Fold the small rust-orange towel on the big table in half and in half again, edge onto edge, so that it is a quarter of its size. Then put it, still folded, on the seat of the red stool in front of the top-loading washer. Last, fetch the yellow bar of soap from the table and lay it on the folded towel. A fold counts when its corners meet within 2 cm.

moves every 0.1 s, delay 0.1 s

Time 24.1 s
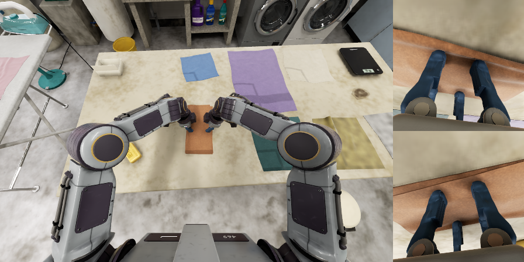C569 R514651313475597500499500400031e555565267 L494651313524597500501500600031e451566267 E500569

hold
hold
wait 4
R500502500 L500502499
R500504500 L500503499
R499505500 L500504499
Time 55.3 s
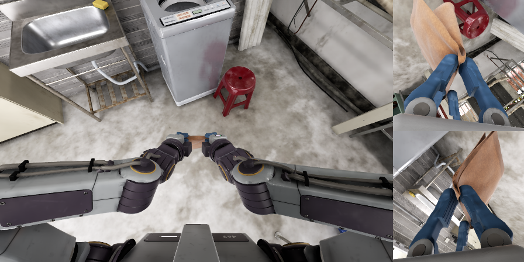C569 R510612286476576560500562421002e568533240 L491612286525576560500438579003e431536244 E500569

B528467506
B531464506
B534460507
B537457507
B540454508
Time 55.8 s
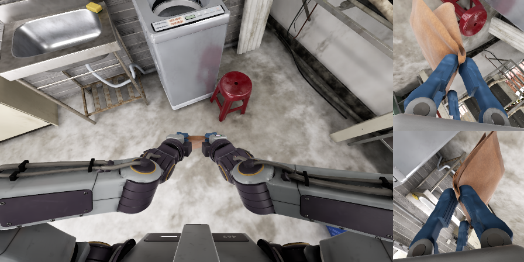C569 R510612286476576560500562421002e568533240 L491612286525576560500438579003e431536244 E500569

B542452508
B545449509
B546447509
B548445510
B549443510
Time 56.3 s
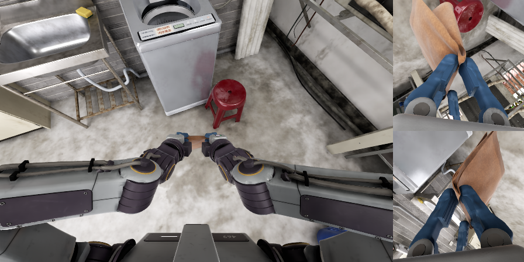C569 R510612286476576560500562421002e568534240 L491612286525576560500438579003e430536244 E500569

B550442510
B550442510
B551442510
B551442510
B551442510
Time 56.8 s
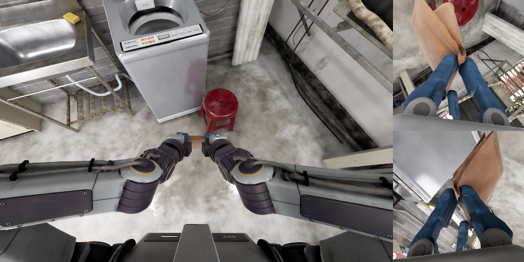C569 R510612286476576560500562421002e568534240 L491612286525576560500438579003e431536244 E500569

B550442509
B549443509
B547445509
B546447509
B544449509
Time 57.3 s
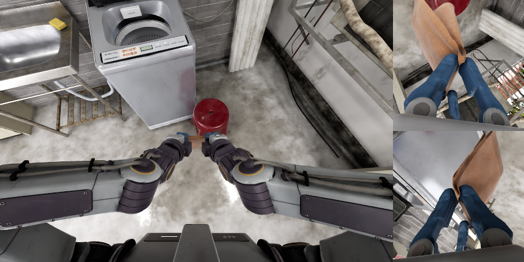C569 R510612286476576560500562421002e565534237 L491612286525576560500438579003e428536242 E500569

B542451509
B540454508
B538457507
B535460507
B531463506
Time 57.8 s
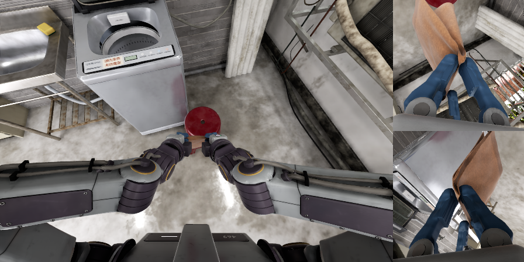C569 R510612286476576560500562421002e568534240 L491612286525576560500438579003e430536244 E500569

B528467505
B525472505
B521476505
B517480504
B513484502
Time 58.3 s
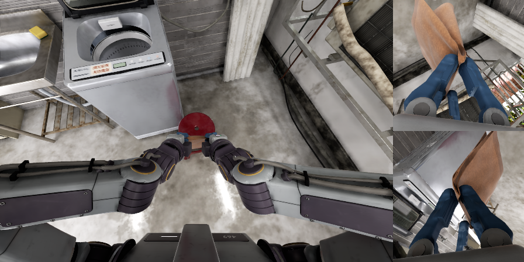C569 R510612286476576560500562421002e568534240 L491612286525576560500438579003e431536244 E500569

B510488501
B506493501
hold
hold
hold
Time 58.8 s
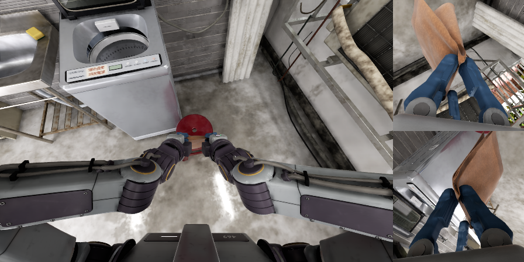C569 R510612286476576560500562421002e568534240 L491612286525576560500438579003e431536244 E500569

R500501500 L500501500
R501504501e500504500 L501503501e500504500
R500508500e500508500 L500508500e500508500
R500513500e501514500 L500513500e500514500
R500518500e501519499 L500519500e500519499
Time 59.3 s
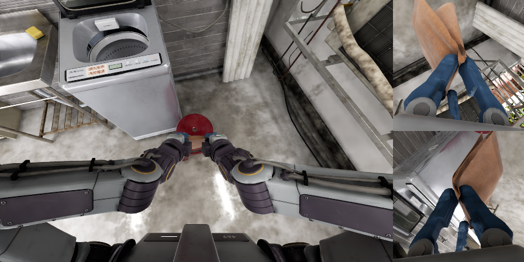C569 R510612286476576560500562421002e568533240 L491612286525576560500438579003e431536244 E500569

R500523500e501524499 L500524500e500524499
R500528500e500527500 L500528500e500528500
R500532500e498529502 L500532500e501530502
R500534500e498530503 L500533500e502530503
R500533500e498530503 L500533500e502529502
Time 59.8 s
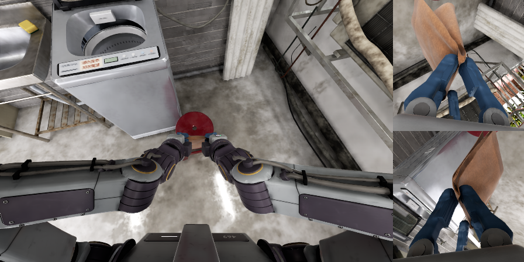C569 R510613286476576560500562421002e567534241 L491613286525576560500438579003e431537244 E500569

R500530500e500529501 L500530500e501528501
R500529500e500528500 L500529500e500528500
R500528500e500528500 L500528500e499528500
R500529500e500528500 L499528500e500528500
R500527500e501528500 L500527500e499528500
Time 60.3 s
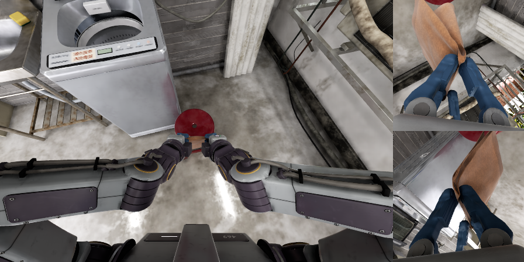C569 R510614286476576560500562421002e567534241 L491614286525576560500438579003e431537245 E500569

R500528500e500528500 L500528500e500528500
R500527500e501528499 L500527500e499528500
R501528500e500528500 L500528500e500528500
R500527500e501527500 L500527500e500527500
R500527500e500527500 L500527500e500527500
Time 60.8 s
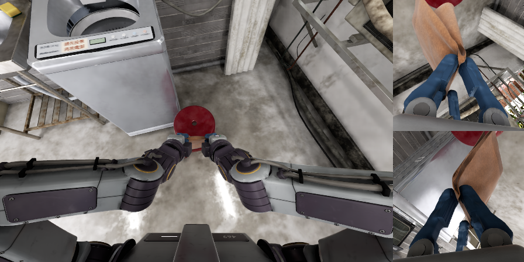C569 R510614286476576560500562421002e567534241 L491614286525576560500438579003e431537245 E500569

R500528500e500527500 L500528500e500527500
R500527500e500527499 L499527500e499527499
R500528500e500528500 L499528500e500528500
R500526500e501527499 L500526500e499527499
R500527500e501528500 L500527500e500528500
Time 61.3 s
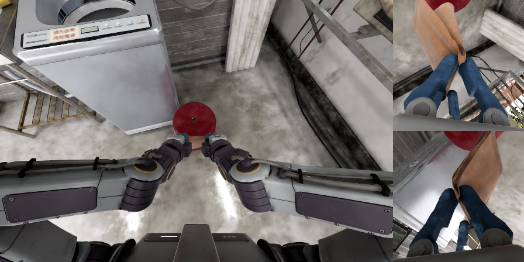C569 R510614286476576560500562421002e567534241 L491614286525576560500438579003e431537245 E500569

R501527500e501527499 L500527500e500527500
R501528500e500527500 L500527500e500527500
R500527500e500527500 L500527500e500527500
R500527500e500527500 L500527500e500527500
R500527500e500527500 L500527500e500527500
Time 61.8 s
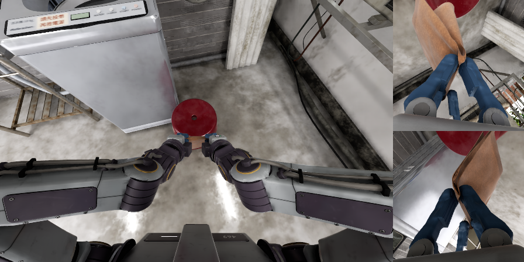C569 R510613286476576560500562421002e567534241 L491613286525576560500438579003e431537245 E500569

R500526500e501527499 L500526500e500527499
R500527500e501527499 L500527500e499527499
R500527500e501528499 L500527500e499528499
R500526500e501528499 L500526500e499528499
R500523500e502527497 L500523500e498527497
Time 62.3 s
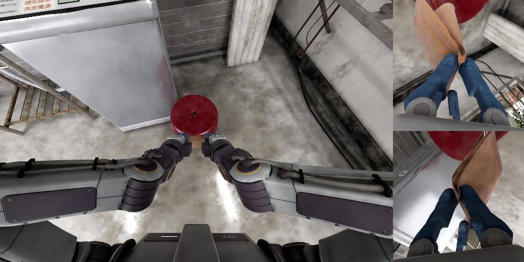C569 R510613286476576560500562421002e567534241 L491613286525576560500438579003e431537244 E500569

R500518500e502522497 L500518500e498522497
R500513500e502515498 L500513500e498515498
hold
hold
hold
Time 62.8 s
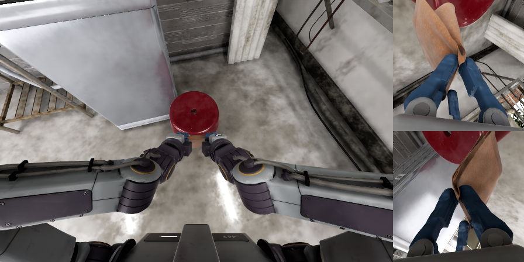C569 R510612286476576560500562421002e568534240 L491612286525576560500438579003e431536244 E500569

hold
hold
hold
hold
hold
hold
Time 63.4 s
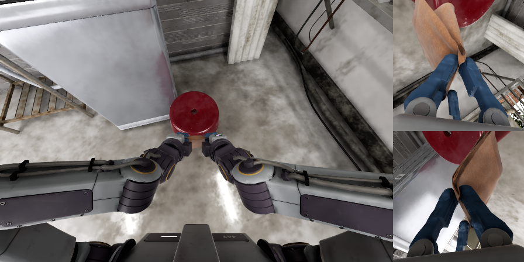C569 R510612286476576560500562421002e568534240 L491612286525576560500438579003e431536244 E500569

hold
hold
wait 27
R500504511501500500500 L499504511501500500500
R499509524502500500500 L498509524502500500500
R498514539504500500500 L497514539504500500500
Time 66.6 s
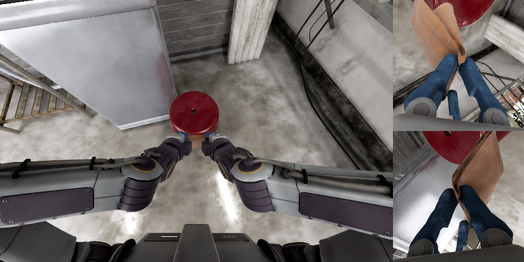C569 R510613291476576561500562422002e567535242 L490613291525576561500437578003e431537246 E500569

R497516549505500500500 L497516549505500500500
R497518554506500500500 L496518555506500500500
R498519556506500500500 L496519556506500500500
R498519557506500500500 L495519557506500500500
R498519558506500500500 L495519558506500500500e503529523
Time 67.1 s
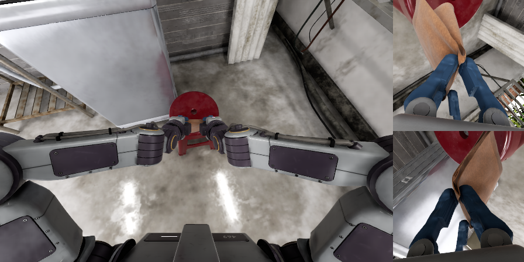C569 R509621313476571566500568426002e563543253 L489621313524571566500432574003e432546255 E500569

R498519559506500500500 L495519558507500500500e505530522
R497519558507500500500 L495519558507500500500e507531522
R497519558507500501500 L496519558507500500500e510531520
R497519557507500501500 L496519558507500500500
R498520558507500500500 L496520558507500500500
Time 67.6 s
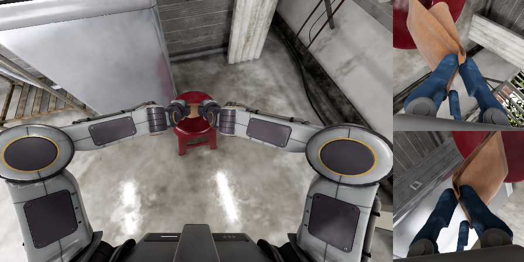C569 R507628334476566571500573432002e557556263 L488628334524566571500427568003e435559264 E500569

R498520557507500500500 L497520557507500500500
R498521556508500500500 L497520556508500500500
R499521554509500500500 L498521554509500500500
R500521549509500500500 L499520549509500500500
R501519544508500500500 L500518544509500500500
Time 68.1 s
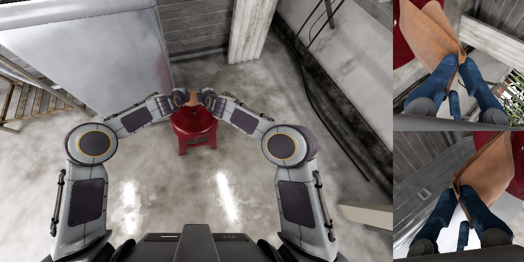C569 R507637359476558578500580440002e548575269 L487638359524558578500420560003e445575270 E500569

R501516536507500501500 L499515537508500500500
R500513528506500501500 L500513528506500500500
R500514512505500500500 L500514512
R500516497 L500516496
R500521483502500500500 L499521483502500499500
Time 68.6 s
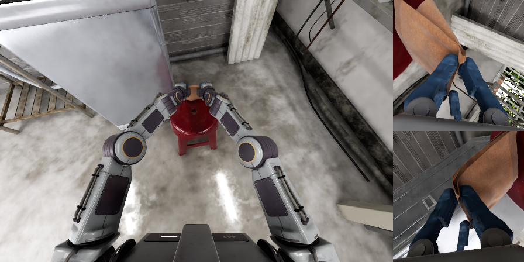C569 R507643367476553581500584445002e541591269 L487643366524554581501417555002e452588271 E500569

R500525474e519489504 L500525475502500499500e481496502
R500528470503500501500 L499528470503500500500e480498502
R501530467504500500500 L500529468504500500500
R501530467506500500500 L500530467506500500500
R501530466506500500500 L500530467506500500500
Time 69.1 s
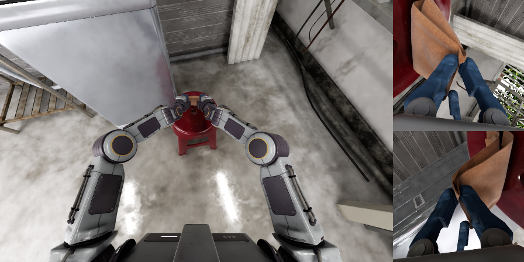C569 R507655354476549584500587450002e548588270 L487655354524549584500414550002e445588271 E500569

R500530466507500500500 L499530466507500500500
R500529466508500500500 L500529466508500500500
R500529467509500500500 L500529467510500500500
R500527468510500500500 L500527468510500500500
R500524470510500500500 L500524470510500500500
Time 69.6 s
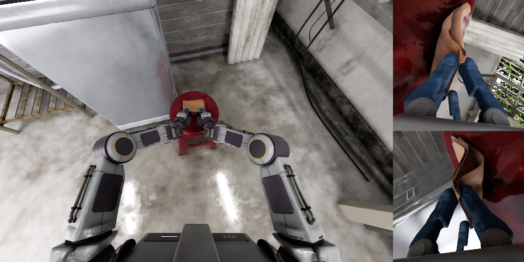C569 R507666341476540589500591459002e549593270 L487666341524539589500409541002e444593271 E500569

R500520473509500500500 L499520473509500500500
R500515477508500500500 L499515478509500500500e506515497
R500510482507500500500 L500511482507500500500
R500506489505500500500 L500506489505500500500
hold
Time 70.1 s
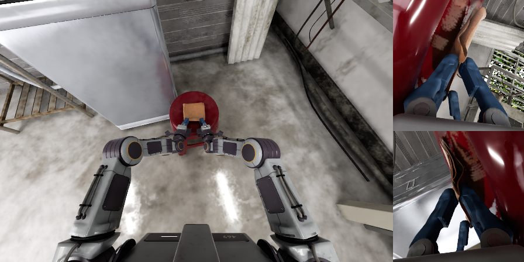C569 R507672332476529592500595470002e546598269 L487672332524529592500405530002e447599270 E500569

hold
hold
hold
hold
hold
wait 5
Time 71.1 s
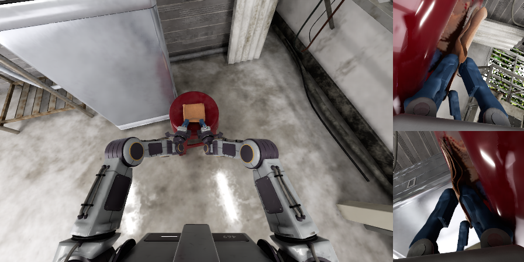C569 R507672332476529593500596470002e546598269 L487672332524529593500404529002e447599270 E500569

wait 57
R500498500500500500512
R500497500
hold
R501498498
R502496489499501500500
R504492480497501500512
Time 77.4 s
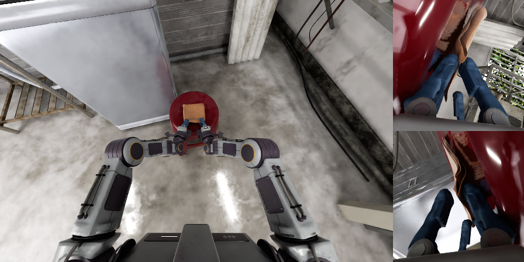C569 R507671331476529593500595470014e546597269 L487672332524528593500404529002e447599270 E500569

R510483477491501500500e522470505
R516474481486500500521e534460504 Le500500500
R521468492482500500500
R522469503480501499519
R519481517479503497500
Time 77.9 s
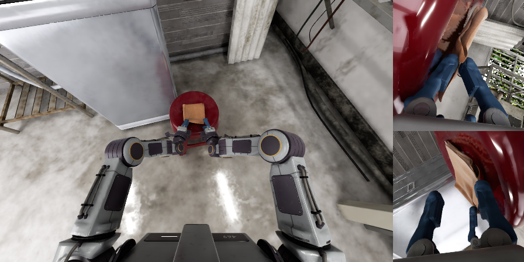C569 R514661325477548585500587451050e558582271 L487672332524528593500404529002e447599270 E500569

R514496528479505495511
R511508538479507494500
R510514542480509493512
R510516542480509492500
R510516540481509492510
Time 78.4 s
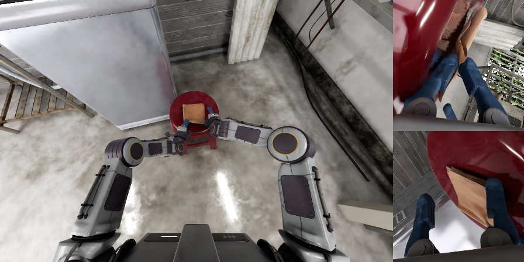C569 R519664339489570571502572430066e556583271 L487672332524529593500404529002e447599270 E500569

R509515535483508493500
R506512529486507494500
R503507518
R500502509
hold
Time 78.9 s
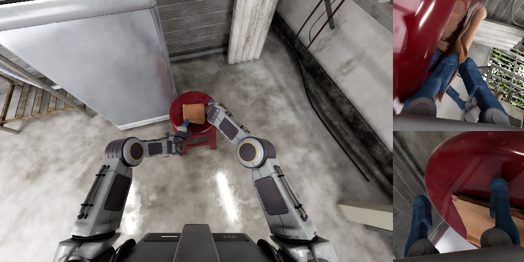C569 R521668350500582558500558418072e541596269 L487672332524529593500404529002e447599270 E500569

hold
R500500500
hold
hold
hold
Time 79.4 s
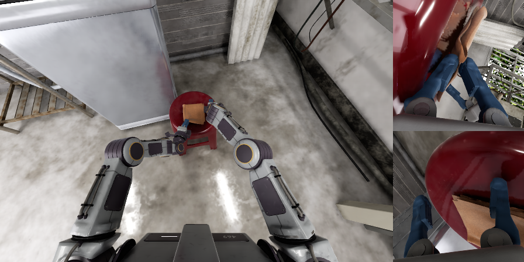C569 R521668350500581558500558419072e541597269 L487672332524529593500404529002e447599270 E500569

hold
L500498500500500500512
L500497500
hold
L500498499
L500497492
L501496483498500500500
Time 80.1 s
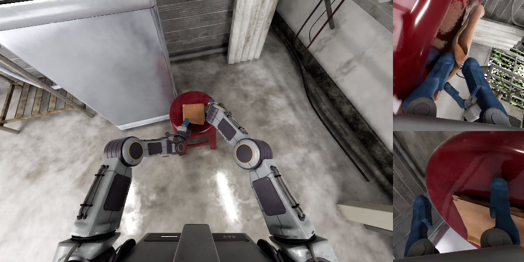C569 R521668350500581558500558419072e541597269 L487671332524528593500404529014e447598270 E500569

L504493474495500499500
L509491470492501499497
L518491473487503498500
L527492479484505498493e481487500
L536496487482506497500
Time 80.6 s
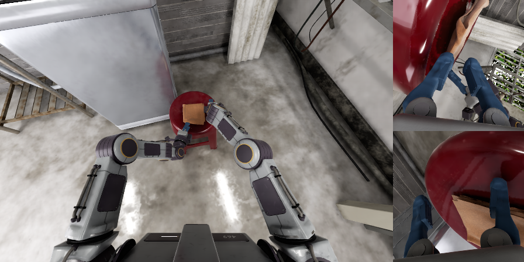C569 R521668350500581558500558419072e541597269 L490668322526537589500408539010e443591271 E500569

L540500494481506497493
L538502499483505497500
L533503501485503498500
L521502501
L511501500495501499500
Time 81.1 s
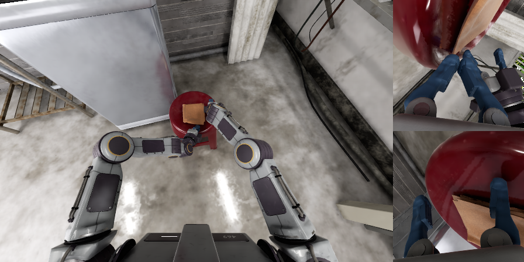C569 R521668350500581558500558419072e541596269 L506668320533557575500420560000e443593271 E500569

hold
hold
hold
hold
hold
hold
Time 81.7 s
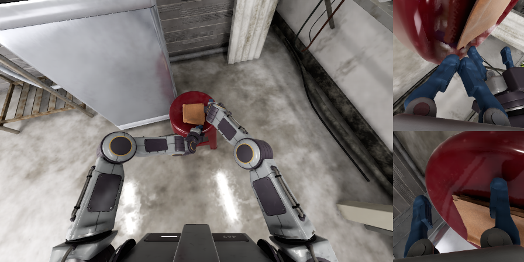C569 R521668350500581558500558419072e541596269 L507668320534558574500421561000e444593271 E500569

L501500501
hold
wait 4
R501500500 L501500500
R504500500499501500500 L503500500500501500500 B500500503
R507500500 L505500500 B500500506
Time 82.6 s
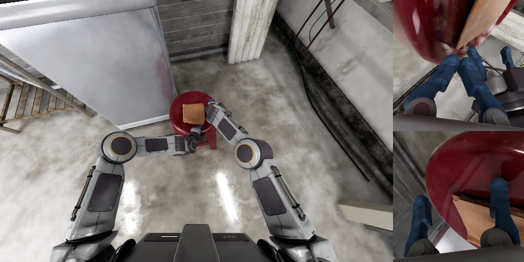C569 R522668350501582558500558418072e541596269 L507668320535557574500421561000e444593271 E500569

R510500499500502500500 L508500499500502500500e501502500 B500500509
R513500498500503500500 L511500499500503500500 B500500511
R517500497500504500500 L514500499500504500500 B500500513
R521500496500504500500 L517500498500504500500 B500500516
R524500495500504500500 L519500498500504500500 B500500518
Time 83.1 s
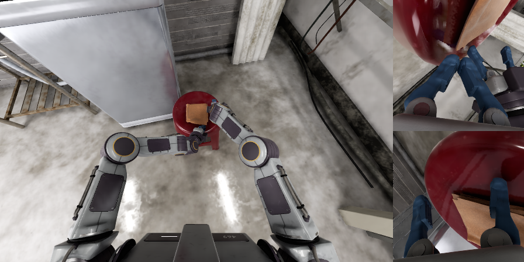C569 R527668349503582558496558418072e546594270 L512668320537557573502421561000e447594271 E500569

R526500495500505500500 L521500497500505500500 B500500520
R528500494499505500500 L523500497500505500500 B500500522
R530500493500506500500e525492502 L524500496500506500500 B500500523
R531500492500506500500e526491501 L524500496500506500500 B500500524
R532500492500506500500e526493501 L525500495500506500500 B500500524
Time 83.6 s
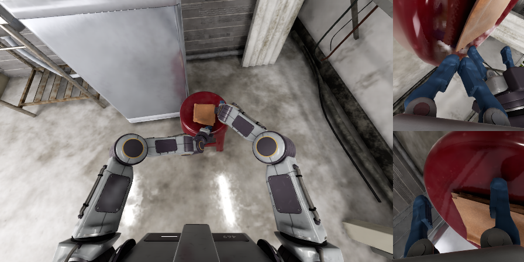C569 R540668347508582557490558419072e556590270 L522669318543558569507421561000e453595271 E500569

R532500492500506500500e525492499 L525500495500506500500 B500500524
R531500491499506500500e524493498 L526500495500506500500 B500500524
R530500490500506500500 L525500494500506500500 B500500523
R529500490500505500500 L524500494500506500500 B500499522
R528500490500505500500 L522500494500505500500 B500500521
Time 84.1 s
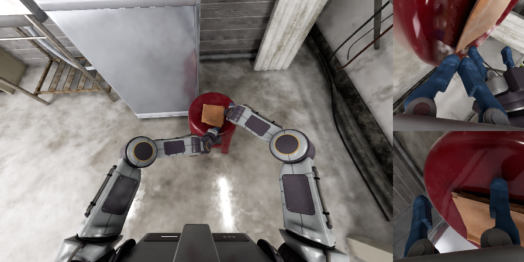C569 R551668343512581557484558420072e565586270 L531669316548558566512421560000e459596269 E500569

R526500491499505500500 L521500494500505500500e511504496 B500500519
R523500492499505500500 L518500494500504500500e509506497 B500500517
R518500492500504500500 L515499495500504500500 B500500515
R517501493500503500500 L514500495500503500500 B500500513
R514500494500502500500 L511500496500503500500 B500500510
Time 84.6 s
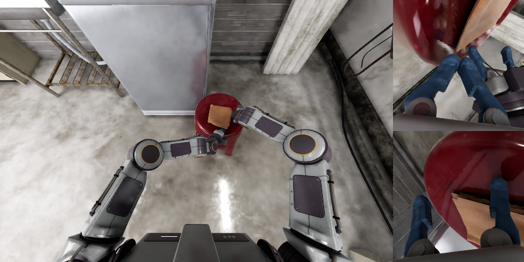C569 R560668340515582556479558421072e572584269 L539668314552558563516421559000e463598268 E500569

R510500496500502500500 L508500497 B500500507
L505500498 B500500504
R503500499
hold
hold
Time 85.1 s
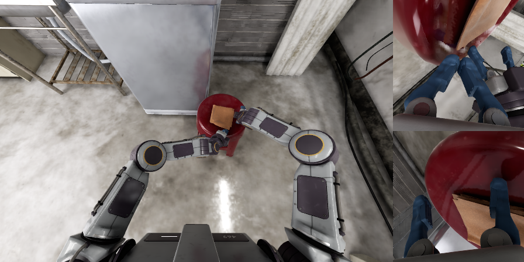C569 R563668339516582555477558422072e574583268 L541668313553558562517421559000e465598267 E500569

hold
hold
R500494502500500500460 L502502503497500501500
R501489504500500500460 L503503505494500502500
R499486510501499502460 L505505508492501502500
R496487516501497504460 L505505508492501502500
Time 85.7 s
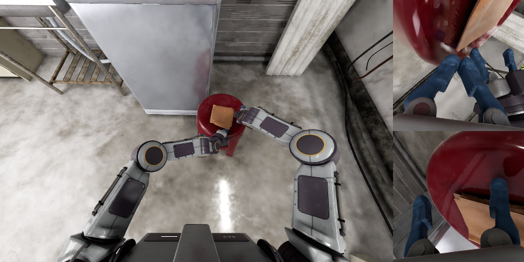C569 R563666339516582555477558422066e574582268 L541669314552561560518424562000e466598267 E500569

R491492521502495507460 L504505507494500502500
R487498523502493509460 L502505504
R484502524503493510460 L501505502
R484505524503492510464 L501505502
R484507523503493509500 L501505503
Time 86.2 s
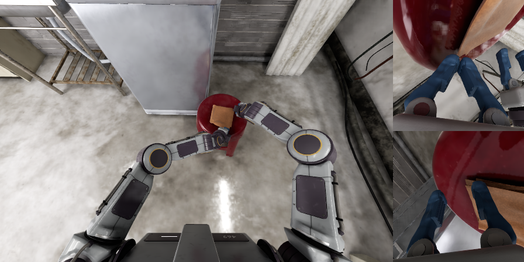C569 R558664349502581558477557421018e571586269 L543671316551565555519428567000e469600265 E500569

R485510521502494508500 L501504504
R487512516502496506500 L501504504
R490514511 L501504504
R493513506 L502503505
R496511503 L502502506
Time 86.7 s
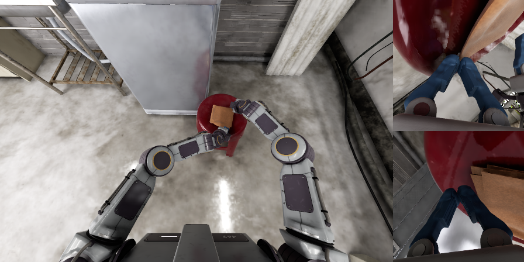C569 R553669355492580560477557421000e566595270 L543673318551565556519428567000e471603264 E500569

R498508501 L502501506
R500506501 L502501505
R500505500 L501500503
hold
L500500501
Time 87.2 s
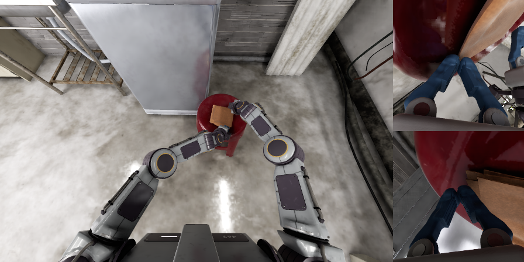C569 R553671356492580560477557421000e564598270 L544673320551565555519428567000e472604263 E500569

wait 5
L499500500
hold
hold
hold
hold
R500501500
R500503500
R500504500
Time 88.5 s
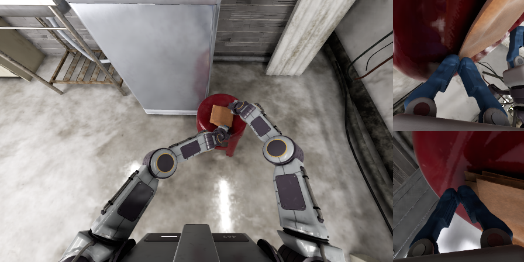C569 R553672356492579560477557421000e564598270 L544673320551565556519428567000e472604263 E500569

R500505500
R500505500
R500505500
R500504500
R500504500
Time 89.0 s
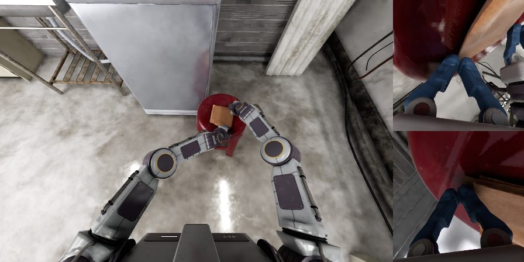C569 R553674356492579560477557421000e563600269 L544673320551565556519428567000e472604263 E500569

R500505500
R500500500
hold
hold
hold
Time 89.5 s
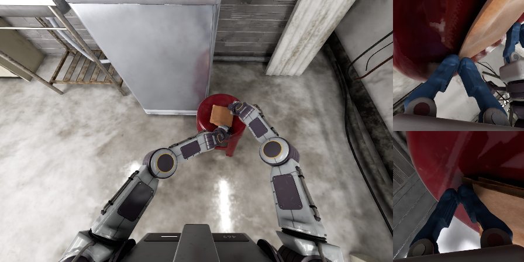C569 R553674356492579560477557421000e562601269 L544673320551565556519428567000e472604263 E500569

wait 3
R500500498
R501501497
R502501495
R502501495
R502501494
R501501494
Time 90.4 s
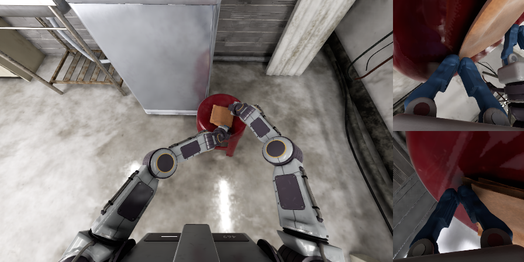C569 R553674355492579560477558421000e565598269 L544673320551565556519428567000e472604263 E500569

R502501494
R501501494
R502501495
hold
hold
